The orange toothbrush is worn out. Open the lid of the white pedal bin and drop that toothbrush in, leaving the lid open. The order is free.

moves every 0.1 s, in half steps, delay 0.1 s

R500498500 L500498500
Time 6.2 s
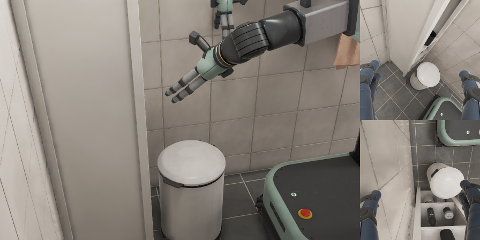C534 R536666639500600500522500402126t500425646i512574647m488574647e559599630 L506633502453565559558473576126t500575645i512426647m488426647e558590476

R500502500 L500502500
R500510500e500512500 L500512500e500512500
R500524500e500526500 L500524500e500526500
R500538500e500542500 L500540500e500540500
R500552500e500552500 L500552500e498554499
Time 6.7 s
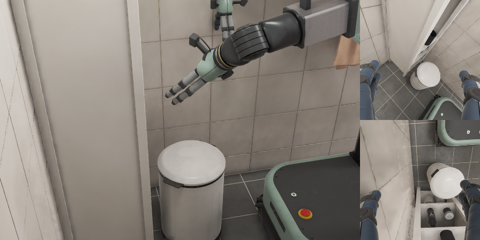C534 R536668639500600500522500402126t500425646i512574647m488574647e558601630 L506635502453565559558473576126t500575645i512426647m488426647e558592476

R500562500e500562500 L500562500e500562500
R500566500e500564500 L501566498e500564500
R500554500e500554500 L501554498e500554500
R500548500e500550500 L501548498e500550500
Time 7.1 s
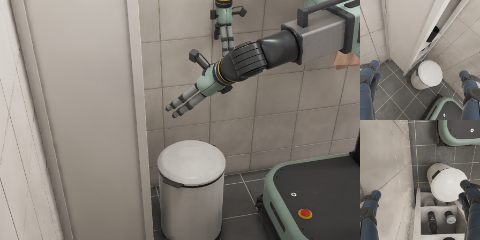C534 R536678639500600500522500402126t500425646i512574647m488574647e558611630 L506645502453565559558473576126t500575645i512426647m488426647e558602476

R500548500e501550498 L500548500e500550500
R500548500e500550500 L500548500e500548500
R500544500e500546500 L500544500e500546500
R501548498e500550500 L500548500e500550500
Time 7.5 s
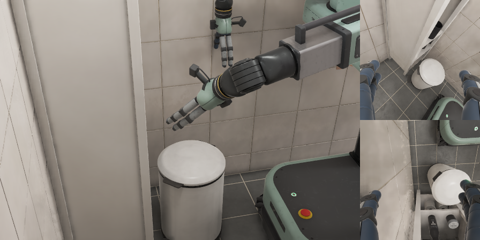C534 R536687639500600500522500402126t500425646i512574647m488574647e558619630 L506654502453565559558473576126t500575645i512426647m488426647e558611476

R501550498e500552500 L500550500e500552500
R500556500e500556500 L500556500e498558499
R500554500e500554500 L500554500e500556500
R500550500e500552500 L500550500e500552500
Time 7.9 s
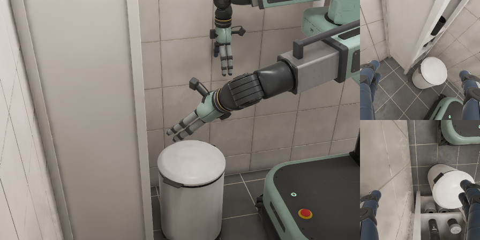C534 R536696638500600500522500402126t500425646i512574647m488574647e558628630 L506663502453566559558473576126t500575645i512426647m488426647e558620476

R500550500e500552500 L500550500e500552500
R500546500e500550500 L500546500e500550500
R500538500e500542500 L500540500e500542500
R500524500e500528500 L500526500e500528500
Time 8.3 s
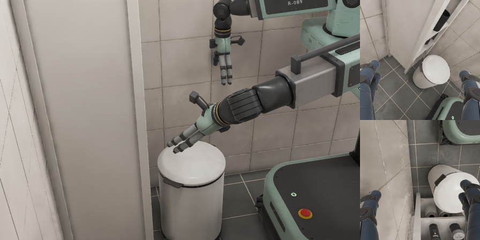C534 R536705639500600500522500402126t500425646i512574647m488574647e558638630 L506672502453565559558473576126t500575645i512426647m488426647e558629476

hold
hold
hold
R493504489497504503500t500503500i500497500m500497500
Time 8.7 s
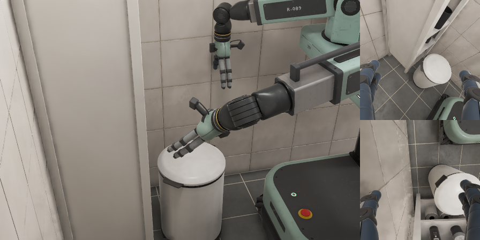C534 R536708639500600500522500402126t500425646i512574647m488574647e559641630 L506675502453566559558473576126t500575645i512426647m488426647e558632476

R487510476492510505500t500512500i500488500m500488500
R476516455484520509500
R466520436478528513500t500510499i500489499m500489499
R452526416472536517500t500507499i500490499m500490499
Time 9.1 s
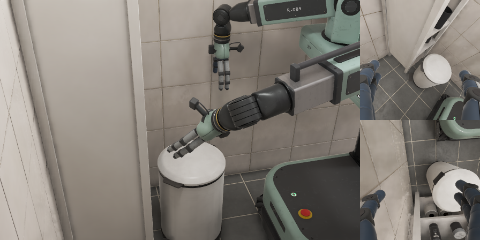C534 R534710635497600496516497401112t500435646i512564647m488564647e558642629 L506675502453565559558473576126t500575645i512426647m488426647e558632476

R443532400468544518500t500506500i500489500m500489500
R438532392465550519500t500506500i500488500m500488500
R437532387465554519500t500506500i500487500m500487500
R441534389468556518500t500507500i500488500m500488500
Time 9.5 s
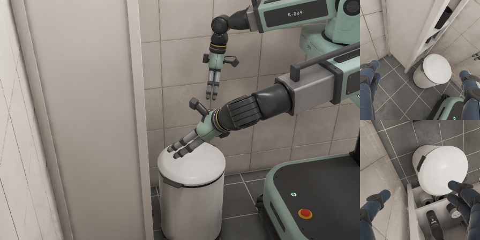C534 R524715619485597481493480402092t500442646i512552647m488552647e557648624 L506675502453566559558473576126t500575645i512426647m488426647e558632476

R448538391470558517500t500508500i500488500m500488500
R454540393473562516500t500509500i500488500m500488500
R462540396475564514500t500509500i500489500m500489500
R467540398480564514500t500509500i500495500m500495500
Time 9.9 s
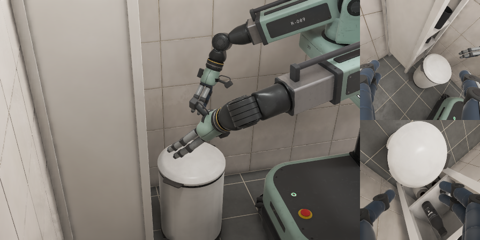C534 R514721600467591473464462415069t500451646i512537647m488537647e557656613 L506675502453566559558473576126t500575645i512426647m488426647e558632476

R472540402483566513500t500509500i500496500m500496500
R475540406485564512500t500512500
R478538411485562512500t500502500i500497500m500497500
R481536418485556512500t500502500i500499500m500499500
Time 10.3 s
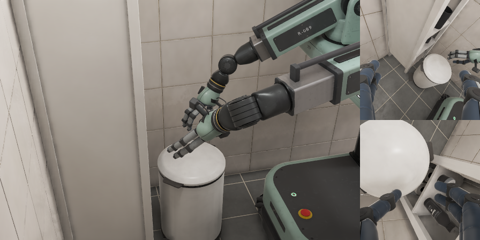C534 R509729583452585480438451439052t500462646i512531647m488531647e560664597 L506675502453566559558473576126t500575645i512426647m488426647e558632476

R487532427485552512500t500504499i500497499m500497499 L500498500
R489532432483548511500t500513497i500491498m500491498
R492532435483546513500t500502500i500499500m500499500
R493536438484546513500t500506499i500496499m500496499
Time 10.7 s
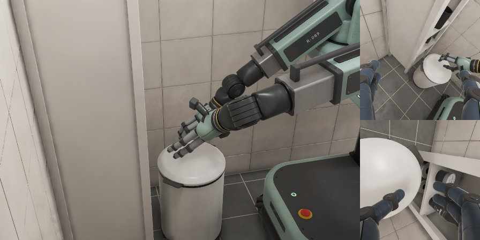C534 R506735570442581491426442466042t500468645i512528646m488528646e561671581 L506675502453566559558473576126t500575645i512426647m488426647e558632476

R492538440484546515500t500497501i500505501m500505501
R491542437483550517500t500499501
R489546432482552521500
R487554431484554526500
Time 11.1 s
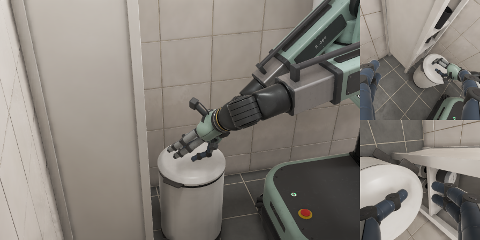C534 R504742560434575501425434492041t500470645i512528646m488528646e563681568 L506675502453566559558473576126t500575645i512426647m488426647e558632476

R484562432488556532500
R488570440496558535500
R493572450502558535500
R496568464510552531500
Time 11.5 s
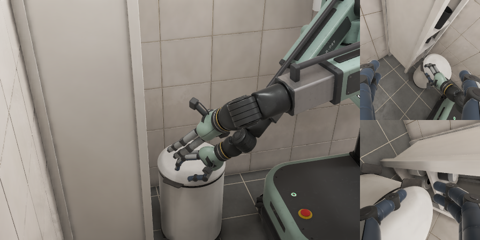C534 R502752549425564519439423520043t500469646i512530646m488530646e563697548 L506675502453566559558473576126t500575645i512426647m488426647e558632476

R496562475514544526500
R497546484514534520500
R497532490512524513500
R499516497508514507500
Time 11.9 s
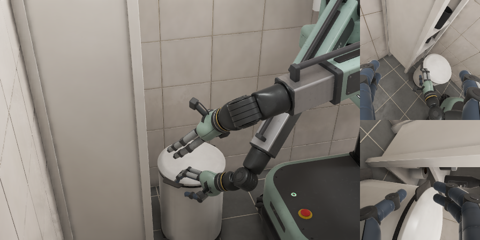C534 R501763544425549544460413528043t500469646i512530646m488530646e560716530 L506675502453566559558473576126t500575645i512426647m488426647e558632476

hold
hold
R500500500
hold
hold
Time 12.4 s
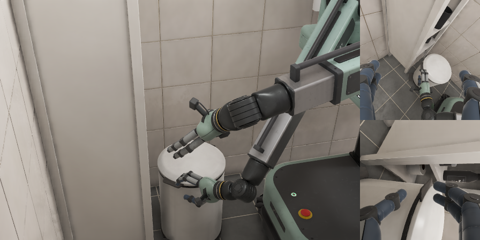C534 R501765544426544550465410527043t500469646i512530646m488530646e559721526 L506675502453565559558473576126t500575645i512426647m488426647e558632476

R496498505498502499500
R489498513497502501500
R480498525497504503500
R474500535494506504500
R470500542493508506500
